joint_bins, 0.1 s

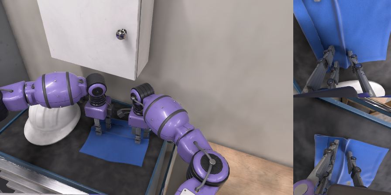R joints 114 49 -74 79 -87 91 -41, 667 -44 984, 1 0 -100, -99 -13 -1, 30. L joints 111 61 -73 89 94 -89 -30, 645 130 984, 2 0 -100, -99 -12 -2, 34. Torso joints 408. Camera 112 -208 1740, 72 19 -67, 33 -94 8

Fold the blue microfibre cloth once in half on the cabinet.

128 128 128 129 128 128 128 56 128 128 128 128 128 128 128 58 128
